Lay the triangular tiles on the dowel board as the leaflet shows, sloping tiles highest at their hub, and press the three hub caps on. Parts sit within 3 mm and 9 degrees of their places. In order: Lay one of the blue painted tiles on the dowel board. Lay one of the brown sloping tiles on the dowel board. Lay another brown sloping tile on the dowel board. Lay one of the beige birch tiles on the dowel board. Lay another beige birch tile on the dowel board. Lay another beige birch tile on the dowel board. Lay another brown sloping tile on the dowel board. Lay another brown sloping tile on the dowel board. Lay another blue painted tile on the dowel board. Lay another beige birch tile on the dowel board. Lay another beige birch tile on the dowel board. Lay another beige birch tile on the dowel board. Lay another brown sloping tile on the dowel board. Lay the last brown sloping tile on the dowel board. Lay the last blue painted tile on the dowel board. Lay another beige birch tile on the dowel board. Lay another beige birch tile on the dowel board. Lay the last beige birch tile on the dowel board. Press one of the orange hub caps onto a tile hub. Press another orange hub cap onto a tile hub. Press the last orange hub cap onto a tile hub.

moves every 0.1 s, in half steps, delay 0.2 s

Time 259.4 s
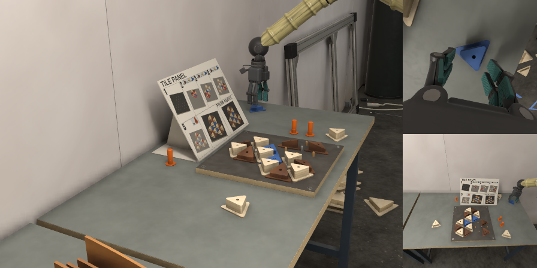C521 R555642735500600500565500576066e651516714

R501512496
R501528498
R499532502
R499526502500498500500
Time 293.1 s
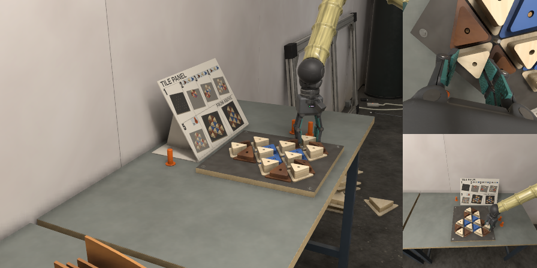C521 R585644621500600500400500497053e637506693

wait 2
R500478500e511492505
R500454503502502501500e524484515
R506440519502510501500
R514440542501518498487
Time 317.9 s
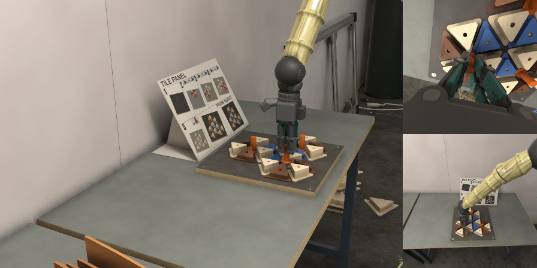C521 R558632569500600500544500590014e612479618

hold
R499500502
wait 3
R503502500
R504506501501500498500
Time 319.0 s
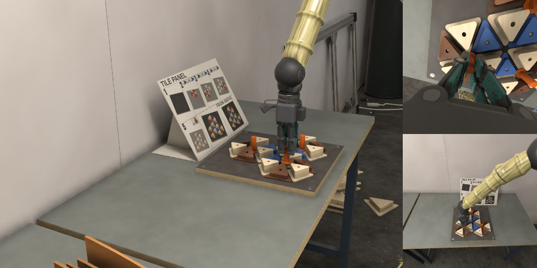C521 R558634570500600500544500590014e611481617

R501522498
R503520500
R503516500
hold
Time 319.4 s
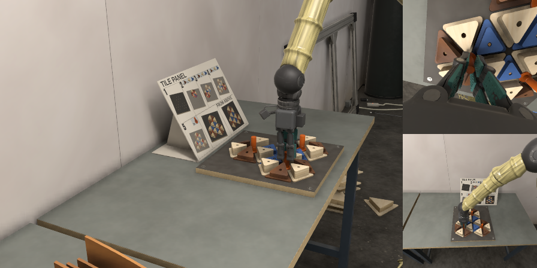C521 R558638569500600501544499590014e609482615

hold
R502504501
R502496501
R503494500
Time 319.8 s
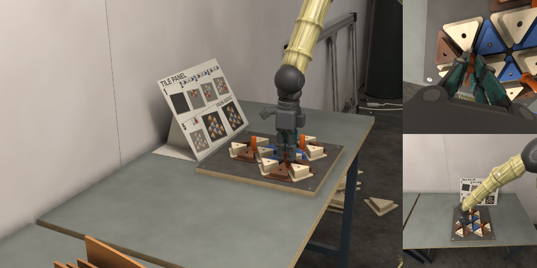C521 R558638569500600500544500590014e609482615

hold
hold
R503494500500500500516
hold
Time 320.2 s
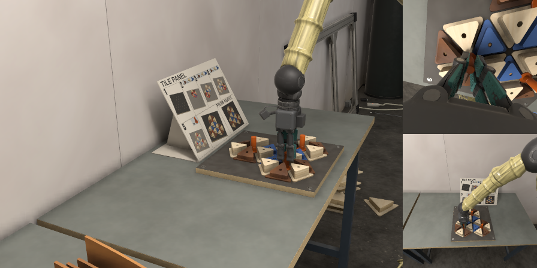C521 R558638569500600500544500590014e610482615

hold
R500496500
hold
hold
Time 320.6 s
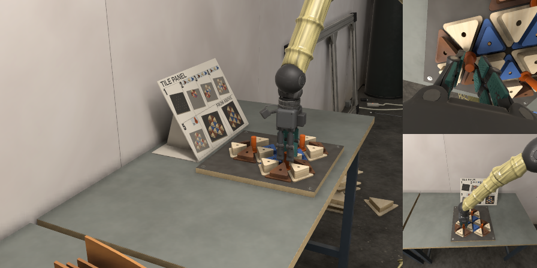C521 R558637570500600500544500590030e610482615

hold
R500476500e510490517
R500450500500500500540
R502422501500500500540
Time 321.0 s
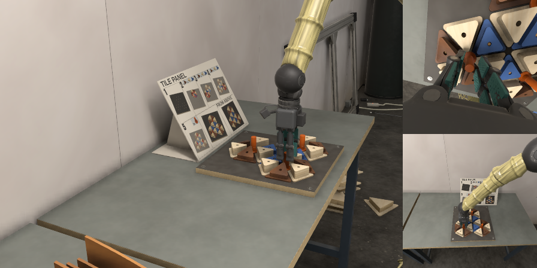C521 R558635569500600500544500590030e611481617

R503406500500500500540
R500398497500500500540e547456541
R498400499501500498540
R499414502501500498531
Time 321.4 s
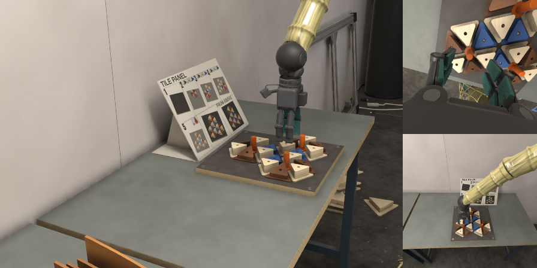C521 R558616569499600500544500590081e621471624

R500430500
R500452497
R498472499
R498488499
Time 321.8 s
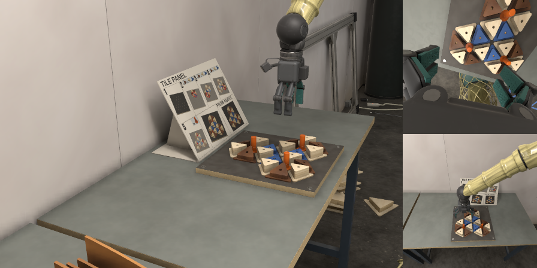C521 R558600569500600501544500590112e629465628

R500496500
hold
hold
hold
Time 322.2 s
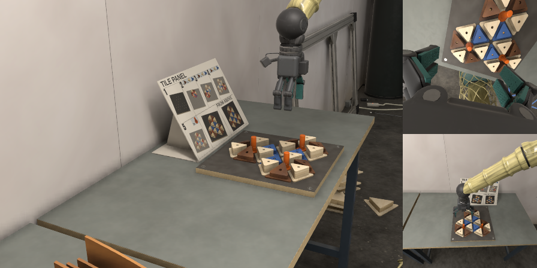C521 R558598570500600501544499590112e629464629

hold
hold
hold
hold
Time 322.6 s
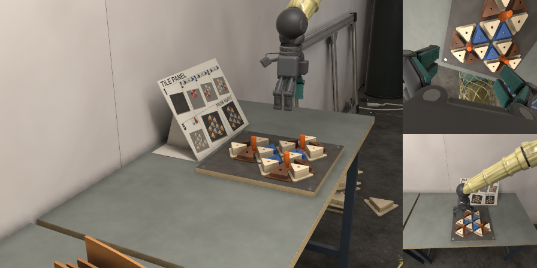C521 R558598570500600501544499590112e629465629

hold
hold
hold
hold
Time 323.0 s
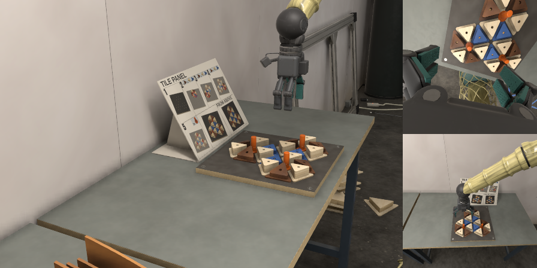C521 R558598570500600501544499590112e629465629

done
